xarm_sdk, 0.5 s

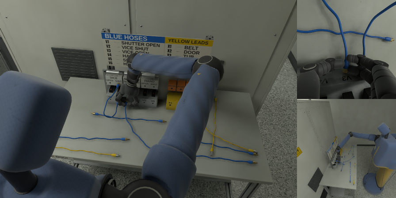R 852 8 42, -2 24 -97, -1 97 24, 4, tips 0 -16 159, 15 9 161, -15 13 160. Base. Camera -105 -270 1073, 70 10 -71, 14 -99 0
arm.set_servo_cartesian([851.7, 8.3, 41.6, 165.9, -0.7, -179.1])
arm.set_gripper_position(25)
arm.move_thumb(0.0, -16.0, 158.6)
arm.move_index(15.2, 8.8, 160.5)
arm.move_middle(-15.2, 13.0, 159.6)
base.move(0.0, 0.0, 0.0)

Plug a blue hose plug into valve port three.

arm.set_servo_cartesian([866.3, 8.0, 42.0, 165.8, -0.5, -179.2])
arm.set_gripper_position(0)
arm.move_thumb(0.0, 3.6, 145.7)
arm.move_index(15.2, -8.1, 149.5)
arm.move_middle(-15.2, -2.6, 150.6)
base.move(0.1, 0.0, 0.0)
